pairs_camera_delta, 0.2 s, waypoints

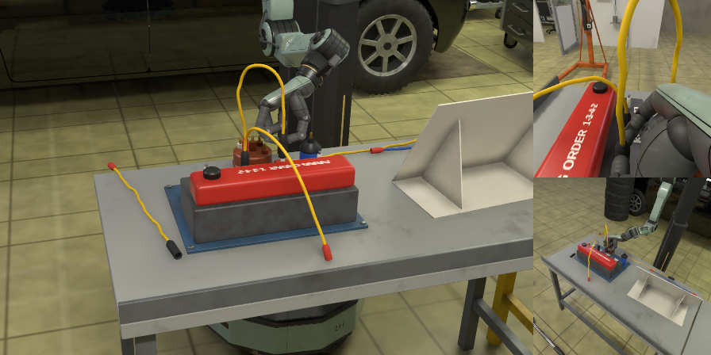R 34 -72 1623, 3 99 -10, -99 1 -11, 5, tips 22 38 128, 24 70 131, 8 53 76, -13 51 67. Base. Camera 843, 2 -89 -46

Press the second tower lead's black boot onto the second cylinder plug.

position x=-1 y=+4 z=+3 rotation rx=+0.0 ry=+0.0 rz=-0.1 grip=-5 thumb thumb_x=+1 thumb_y=+13 thumb_z=-5 index index_x=+2 index_y=-14 index_z=-8 middle middle_x=+0 middle_y=+0 middle_z=+0 ring ring_x=+0 ring_y=+0 ring_z=+0 | base forward=+0 left=+0 turn_left=+0.0
